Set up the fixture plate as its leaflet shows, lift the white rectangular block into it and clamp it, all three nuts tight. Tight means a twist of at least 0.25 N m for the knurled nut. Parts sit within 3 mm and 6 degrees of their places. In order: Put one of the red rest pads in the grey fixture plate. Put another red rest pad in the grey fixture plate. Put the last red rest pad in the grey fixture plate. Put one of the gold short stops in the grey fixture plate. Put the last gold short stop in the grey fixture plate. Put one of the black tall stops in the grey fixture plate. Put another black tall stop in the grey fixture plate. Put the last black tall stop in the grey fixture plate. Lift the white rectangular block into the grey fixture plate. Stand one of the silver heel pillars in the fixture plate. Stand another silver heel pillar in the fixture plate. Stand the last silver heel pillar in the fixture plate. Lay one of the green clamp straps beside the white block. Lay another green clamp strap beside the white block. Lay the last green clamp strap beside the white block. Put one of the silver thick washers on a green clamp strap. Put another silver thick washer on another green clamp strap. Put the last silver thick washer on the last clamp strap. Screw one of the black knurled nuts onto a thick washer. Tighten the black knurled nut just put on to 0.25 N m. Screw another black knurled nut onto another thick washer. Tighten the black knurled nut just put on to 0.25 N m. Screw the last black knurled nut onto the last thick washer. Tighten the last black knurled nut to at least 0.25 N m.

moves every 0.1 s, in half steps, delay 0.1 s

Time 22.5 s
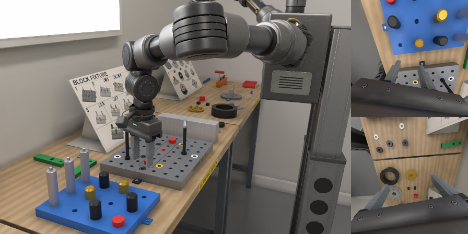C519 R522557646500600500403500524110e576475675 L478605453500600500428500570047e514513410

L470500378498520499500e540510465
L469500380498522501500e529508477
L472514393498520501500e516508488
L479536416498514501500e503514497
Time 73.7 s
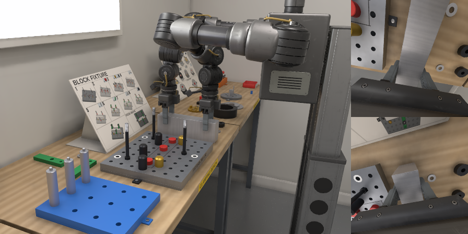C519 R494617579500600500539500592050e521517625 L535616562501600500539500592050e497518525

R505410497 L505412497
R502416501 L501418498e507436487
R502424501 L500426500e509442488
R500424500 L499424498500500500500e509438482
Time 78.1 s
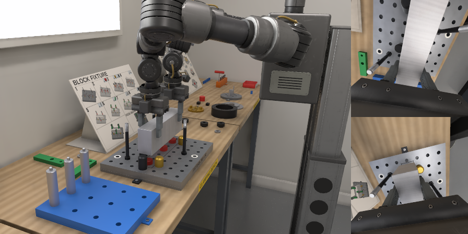C519 R499601535501600500592500462050e521508588 L482601494500600501592500462050e494506440

R505512503e499510498 L504512501e496510507
R505510503e499512498 L504512501e496510507
R506508502e499510496 L504508499e497506505
Re501504498 L504500499e497502503
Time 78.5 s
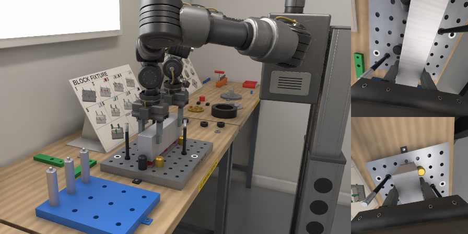C519 R499606535501600500592499462050e521512587 L482606494500600500592500462050e493509441

Re500496500 Le499496504
R505490503
hold
R505498503500500500516 L504500501500500500516
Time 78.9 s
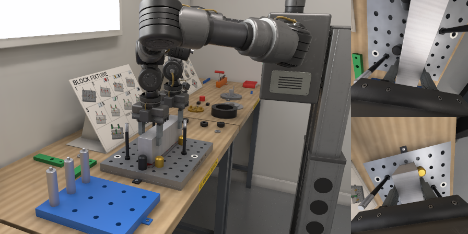C519 R499608535500600500592500462050e521513587 L482607494500600500592500462050e492510441

hold
hold
hold
hold
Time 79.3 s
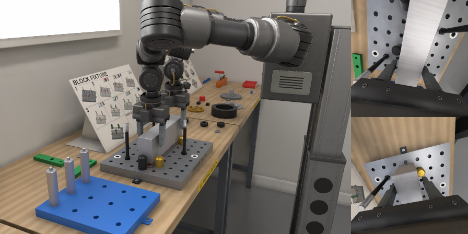C519 R500607536500600500592500462066e520513587 L482607494500600500592500462066e492510441

hold
R500496500 L502496501
R502484501 L502484501
R502468501e504472501 L500470500
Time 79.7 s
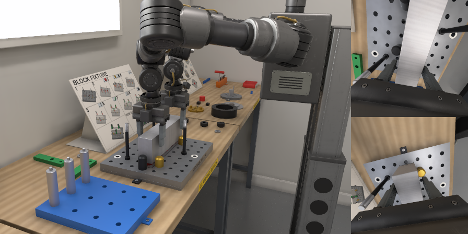C519 R499607536500600500592500462066e520513588 L482607494500600500592500462066e492510441

R504442507e505452512 L498446499e511458497
R508426523e507442529 L495426495500496500500
R521438561 L477422484500484500500
R534460598 L455432467498470499476
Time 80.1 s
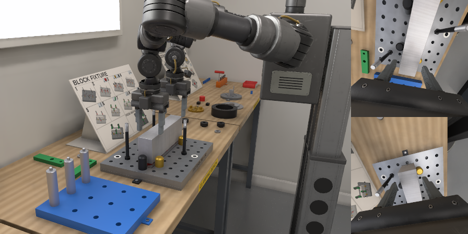C519 R501594539500600500592500462066e522504591 L481595493500600501593500464066e495502440

R539472620 L426456450498456499500
R538478624 L409484437500446500500
R540478624e527470625 L401498427500440500500
R541478620 L400500424499440502500
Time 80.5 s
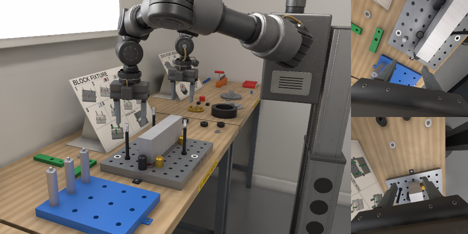C519 R509588564500600500592500462066e523498616 L465587482501600501600499498066e498499435

R545476621 L402500425498440501500
R544476625 L405502430498442501500
R542478625 L418512443498450501500
R542480625e576468605 L434522454498460501500
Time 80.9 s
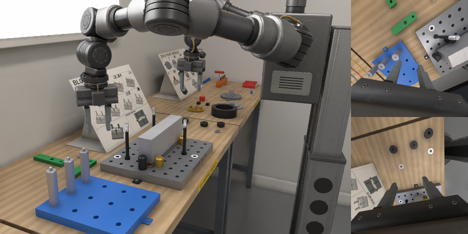C519 R518583590500600500592500462066e533493642 L444587466501600501592499540042e496502437

R542478623e589458596 L462530471499476502500
R541476618e593474595 L485528488
R545474621e601492597 L497518495499498502500
R543476621e603500587 L501506502498500501500
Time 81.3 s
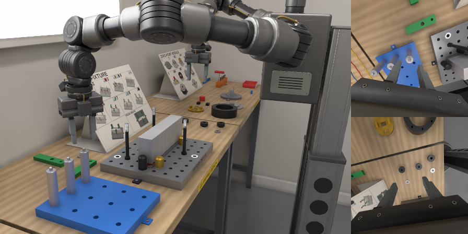C519 R527578616500600500593500462066e551487664 L437593461501600501584499554042e493507442

R538480613e599502572
R532484597e590490551 L499498502
R523486570e567488530
R514490541e539496516
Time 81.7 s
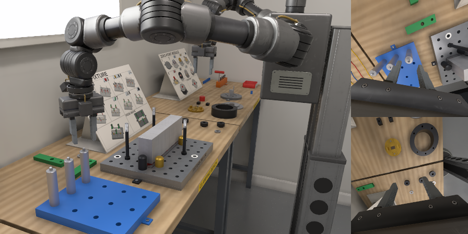C519 R535575639500600499593500462066e573486680 L437593462500600500584500554042e493507442

R506494518
hold
hold
hold
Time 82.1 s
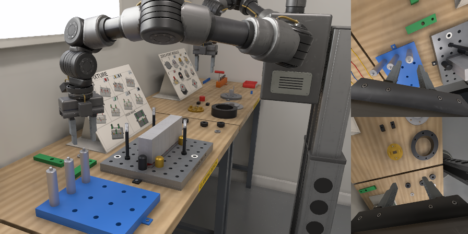C519 R536573642500600500593500462066e578486683 L437593461500600500584500554042e493507442

L499510502
L498522501
R500500500 L495536503
L495546503
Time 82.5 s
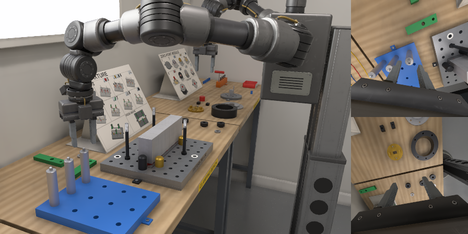C519 R536573642500600500592500462066e578486682 L437596462500600500584500554042e492509442

L498546501
L502542501
L502532501
L501524498
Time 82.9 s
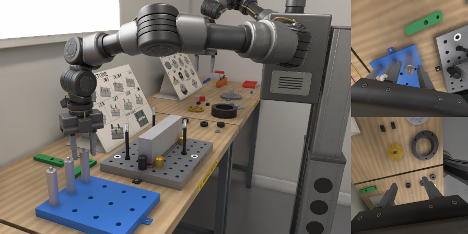C519 R536574643500600500592500462066e578486682 L436606462501600500584500554042e491515444

L500512500
hold
hold
L500498500500500500470
hold
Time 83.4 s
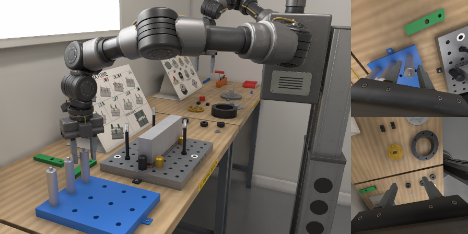C519 R536574643500600500592500462066e578486682 L436608462500600500584500554042e491517444

L500500500
hold
hold
hold
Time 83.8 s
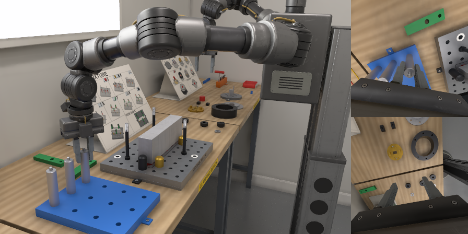C519 R536574642500600500592500462066e578486682 L436608462500600500584500554024e491517444

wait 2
L500488500
L500470500
L500444500
L501420502
L506398510
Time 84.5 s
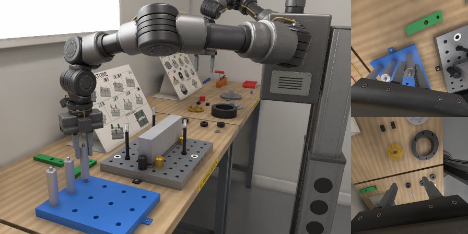C519 R535574642500600500592500462066e578486682 L436603462501600500584500554024e491513443

L512392526e514432504
L524414558e510432515
L538448591500500500500e505450522
L546476609e497474528
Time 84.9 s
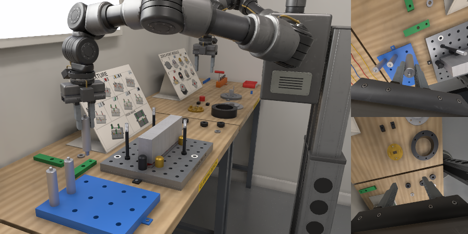C519 R536573642500600500592500462066e578486682 L439583468500600500584500554024e494500444

L546490616e493476542
L548498616e491478551
L550498617e489484557
L550498618e488490563
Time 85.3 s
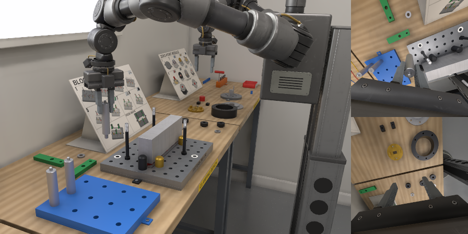C519 R536574642500600500592500462066e578486682 L448580492500600499584500554024e493494452

L548496616
L548496616
L548498616e496486586
L547498614e501482589
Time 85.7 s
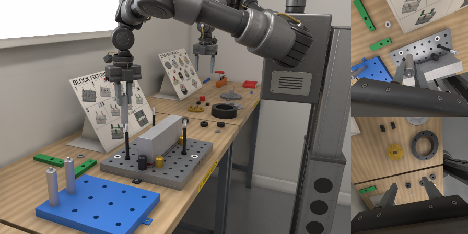C519 R536574642500600500592500462066e578486682 L459580517500600500584500554024e490493467

L549500614e501494589
L545520605e498516586
L538544591e497532582
L523570556e492548554
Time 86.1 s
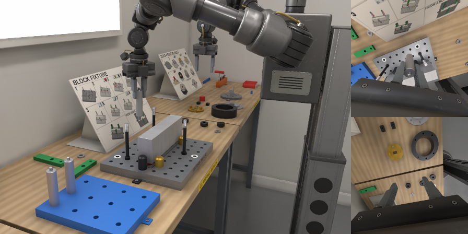C519 R536574643500600500592500462066e578486682 L469582541500600500584500554024e490492487

L509580521
L502566501
L499540496
L501516496
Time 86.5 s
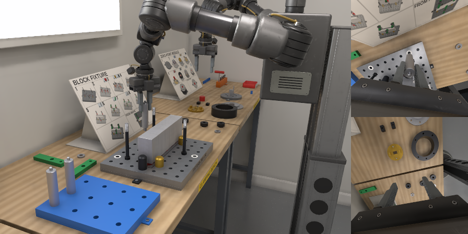C519 R535574643500600500592500462066e578486682 L472597549500600500584500554024e488503494

L502502499
hold
hold
L498506501
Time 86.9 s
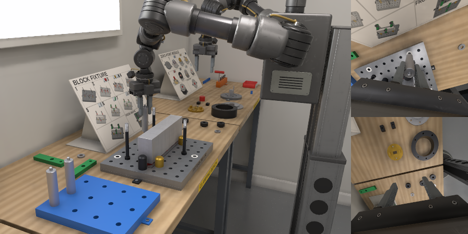C519 R536574643500600500592500462066e578486682 L472600548500600500584500554024e488505494

L498514501
L499520502
L501522502
L502520501
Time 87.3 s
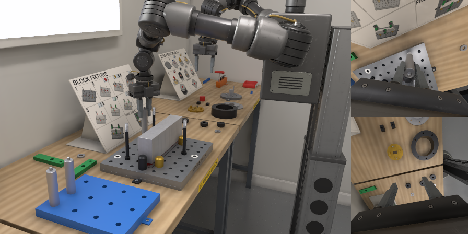C519 R536574642500600500592500462066e578486682 L471603549500600500584500554024e487507495

L501518498
L500508500
hold
hold
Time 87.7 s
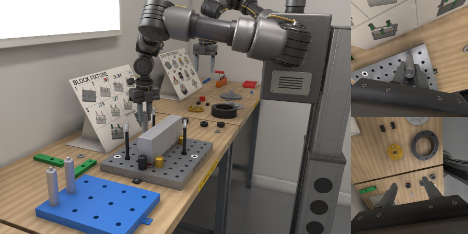C519 R536574643500600500592500462066e578486682 L472607549500600500584500554024e487510496

L502502499500500500514
L501502498500500500512
hold
L500500500
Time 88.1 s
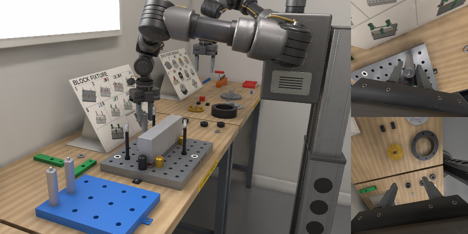C519 R536574643500600500592500462066e578486682 L472607549500600500584500554038e487510496

L500498500
L500488500
L500472500
L500450500
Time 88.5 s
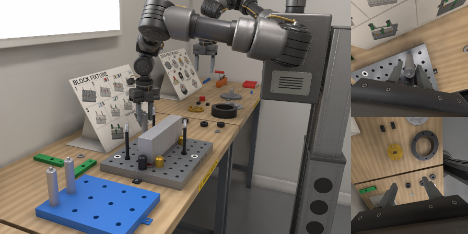C519 R536574643500600500592500462066e578486682 L472606549500600500584500554036e487509496

L495432495
L472434474500498500500
L442446454500498500506
L421460438500496500500
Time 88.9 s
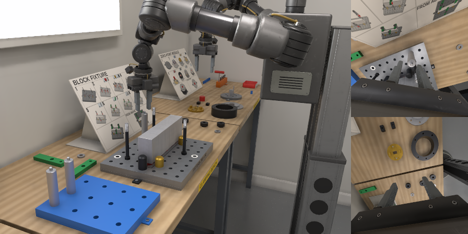C519 R536574643500600500592500462066e578486682 L469594547500600500584500554036e488501493

L411470429
L410474427500496500500
L412474427500496500500
L420474435
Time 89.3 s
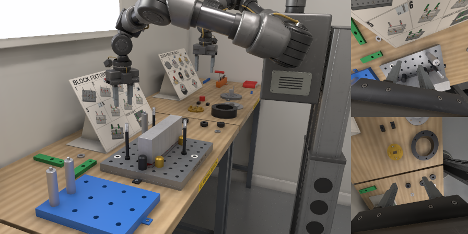C519 R536574642500600500592500462066e578486682 L451586532500600500583500556042e488498486

L431478447500498500500
L452486463
L471492476499498502500
hold
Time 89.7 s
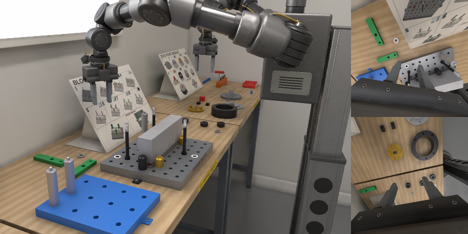C519 R536574642500600500592500462066e578486682 L436582521501600501582499558042e488498488

L497498497
hold
hold
B500500501
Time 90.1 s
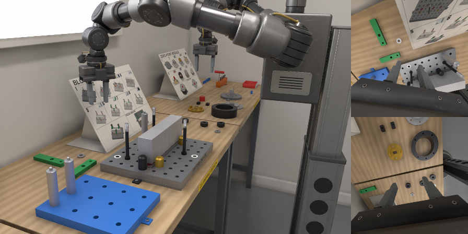C519 R536573642500600500592500462066e578486682 L435581519500600500581500558042e488498488

B500500508
B500500521
L501500496 B500500537
R497498495 L500502492 B500500550
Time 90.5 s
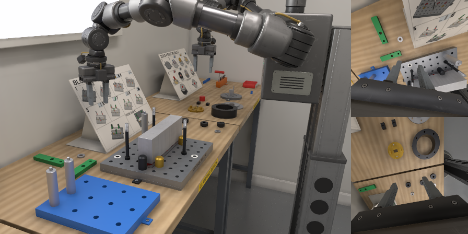C519 R533574641500600500594500465066e574486681 L435581515500600500580500560042e490498484

L498502491 B500500560
B500500567
R501500498500498500500 L501498498 B500500571
B500500571
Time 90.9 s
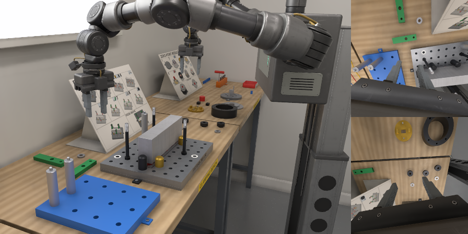C519 R515574625500600500598500481066e549486672 L441582483500600500568500573042e500498463

B500500566
L502500501 B500500560
B500500549
B500500536
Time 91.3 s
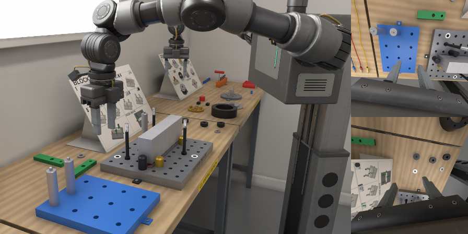C519 R499574603500600500600500503066e522486656 L456581449500600500552500586042e518498441

L500498506 B500500523
R501500504
R502500507500502500500 L498498508 B500500501
B500500501
